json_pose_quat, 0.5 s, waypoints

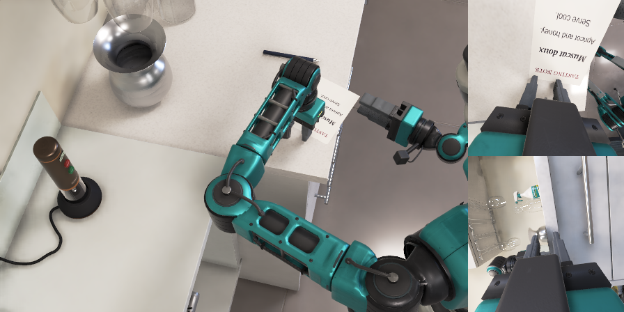R 460 -63 910, 91 42 0, 1 0 -100, 28. L 483 104 923, 0 0 -100, -91 -42 0, 35. Camera -94 521 2168, 42 -19 -89, -51 -86 -6
{"right": {"position": [0.460, -0.063, 0.910], "rotation": [0.596, -0.595, 0.380, -0.383], "gripper": 0.028}, "left": {"position": [0.483, 0.104, 0.923], "rotation": [0.000, -0.844, 0.537, -0.001], "gripper": 0.035}}

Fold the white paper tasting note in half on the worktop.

{"right": {"position": [0.487, -0.051, 0.911], "rotation": [0.596, -0.595, 0.382, -0.380], "gripper": 0.020}, "left": {"position": [0.483, 0.104, 0.921], "rotation": [0.000, -0.844, 0.536, 0.000]}}
